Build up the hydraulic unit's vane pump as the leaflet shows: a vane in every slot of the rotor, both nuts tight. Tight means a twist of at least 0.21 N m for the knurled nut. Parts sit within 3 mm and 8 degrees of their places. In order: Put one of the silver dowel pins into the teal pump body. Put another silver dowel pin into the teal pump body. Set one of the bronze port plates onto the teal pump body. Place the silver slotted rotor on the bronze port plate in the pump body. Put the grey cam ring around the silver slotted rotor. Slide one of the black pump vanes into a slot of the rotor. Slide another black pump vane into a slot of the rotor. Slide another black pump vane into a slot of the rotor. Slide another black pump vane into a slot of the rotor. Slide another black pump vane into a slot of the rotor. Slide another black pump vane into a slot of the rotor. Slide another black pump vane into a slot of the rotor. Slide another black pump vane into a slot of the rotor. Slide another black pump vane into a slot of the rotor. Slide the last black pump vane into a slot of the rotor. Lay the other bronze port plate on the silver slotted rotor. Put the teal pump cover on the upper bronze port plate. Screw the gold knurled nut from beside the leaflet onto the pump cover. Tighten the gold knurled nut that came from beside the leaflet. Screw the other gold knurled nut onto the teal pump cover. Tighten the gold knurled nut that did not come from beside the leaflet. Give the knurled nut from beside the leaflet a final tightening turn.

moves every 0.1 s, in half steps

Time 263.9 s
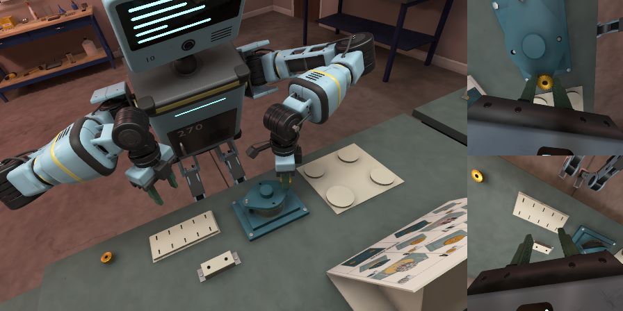C542 R435624353500600500549500587050e361589344 L515646371500600500517500599030e572581422

L500500500500580500500e503506501
L500500500500578500500e502508499
L500500500500578500500e502508499
L499500498500578500500e502508499
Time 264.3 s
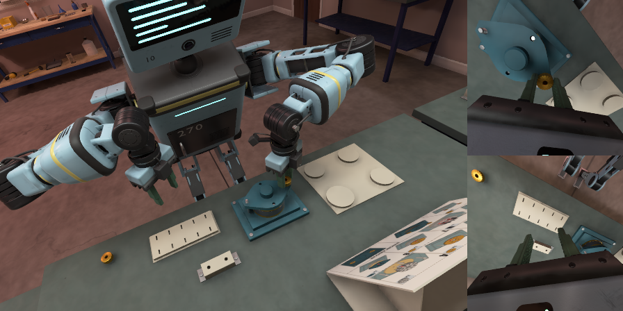C542 R435625353500600500549500587050e361589344 L515646372500600500570500572030e572583422

L499500498500578500500e502508499
L499500498500580500500e502508499
L499500498500580500500e502508499
L499500498500578500500e502508499
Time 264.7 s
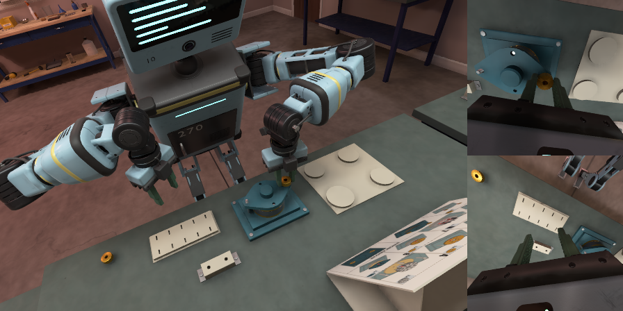C542 R435624353500600500549500587050e361589344 L515646372500600500598500521030e573584422

L499500498500580500500e502508499
L499500496500578500500e499508496
L497500497500578500500e499506496
L497500497500580500500e499506496
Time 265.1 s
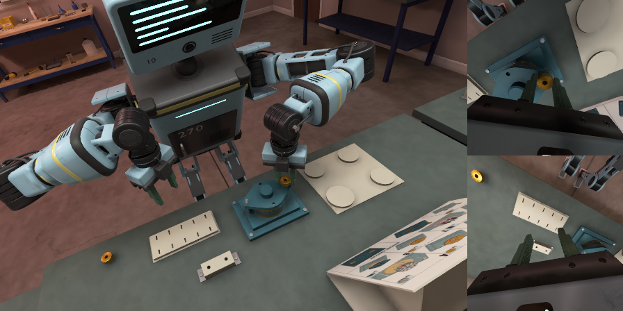C542 R435624353500600500549500587050e361590343 L515646372500600500593500463030e573586422

L497500497500580500500e501508497
L497500497500580500500e502508499
L497500497500580500500e502506499
L497500497500580500500e502506499
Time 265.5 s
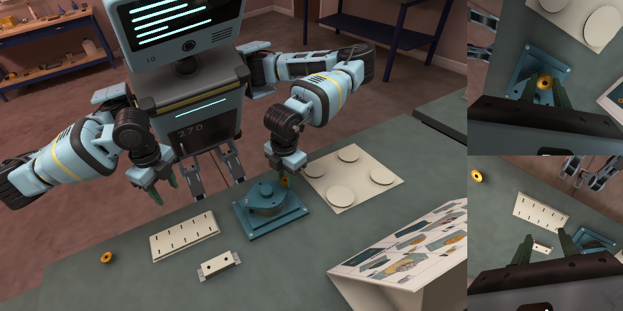C542 R435624353500600500549500587050e361589344 L515646372501600500555500417030e573588422

L496500500498580501500e500506500
L496500500501578502500e502506499
L496500500501578502500e499506498
L496500500500580500500e500508500
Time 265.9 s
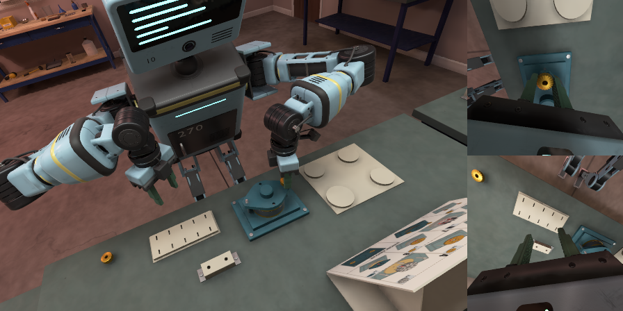C542 R435624353500600500549500587050e361589344 L515646371501600500500500400030e573589422

L496500500500580500500e499508496
L496500500501580502500e499506498
L496500500501580502500e499506498
L496500500501580502500e499506498
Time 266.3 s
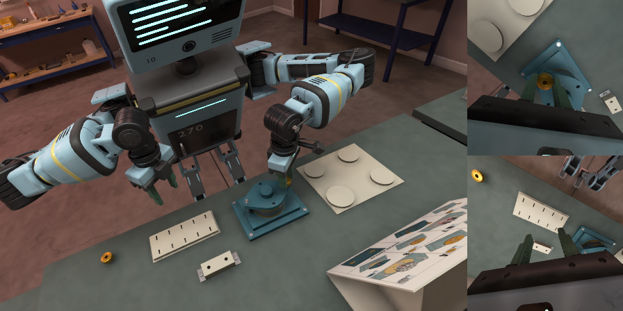C542 R435624353500600500549500587050e361589344 L515646371501600500443500418030e573590421

L496500501501578502500e499506498
L496500501501578502500e500504500
L496500501501580502500
L496500501501580502500
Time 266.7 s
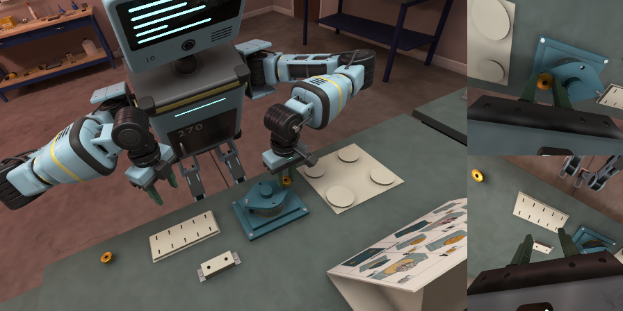C542 R435624353500600500549500587050e361589344 L515646371500600500407500463030e574591421

L496500501500580500500
L496500501500580500500
L496500501503580501500e499502498
L498500501502576499500e499498498
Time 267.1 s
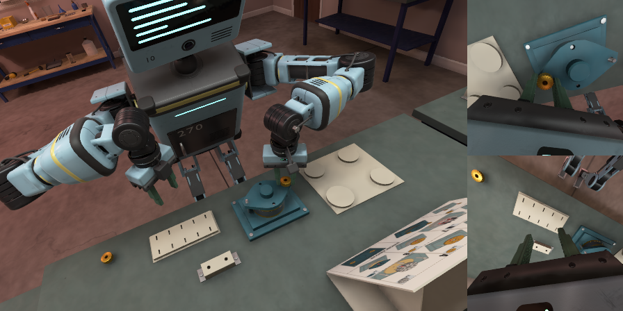C542 R435624353500600500549500587050e361589344 L515646371500600500402500522030e574593421

L499500503500562500500
L499500503500546500500
L499500503500524500500
L499500503500508500500
